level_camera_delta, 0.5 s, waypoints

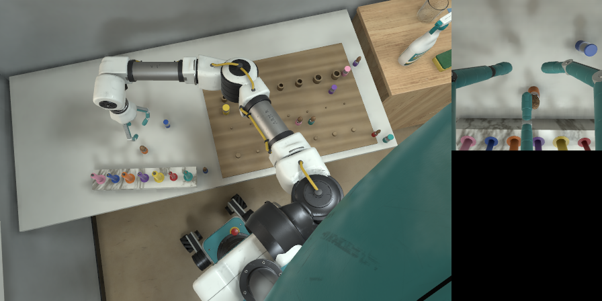R -322 1130 386, -1 100 0, 88 1 -47, 46, tips 0 -29 200, 25 15 199, -25 15 199. Base. Camera 1212, 0 97 26, 100 0 0

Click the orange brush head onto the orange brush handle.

R516504438500500499499i500500500m500500500 B500500500
